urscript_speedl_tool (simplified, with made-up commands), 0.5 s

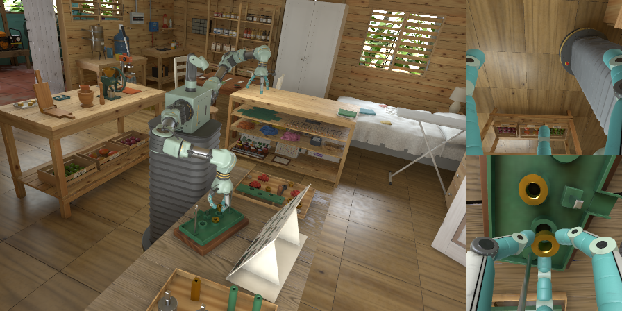R 27 817 1167, 0 100 0, -54 0 84, 27, tips 0 -21 146, 20 11 146, -18 11 146. L 227 496 2110, 0 100 0, 15 0 -99, 142, tips 0 82 147, 71 -41 147, -71 -41 147. Base. Camera 910, 5 43 90, 99 -10 0

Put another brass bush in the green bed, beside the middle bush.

right: speedl(in_tool([0.000, -0.004, 0.017, 0.00, 0.00, 0.00]), a=5)
right: rq_move(232)
right: set_thumb([0.000, 0.000, 0.000])
right: set_index([0.000, 0.000, 0.000])
right: set_middle([-0.003, -0.001, 0.001])
left: speedl(in_tool([0.000, 0.000, 0.000, 0.00, 0.00, 0.00]), a=5)
left: rq_move(0)
left: set_thumb([0.000, 0.000, 0.000])
left: set_index([0.000, 0.000, 0.000])
left: set_middle([0.000, 0.000, 0.000])
set_base([0.000, 0.000, 0.000])
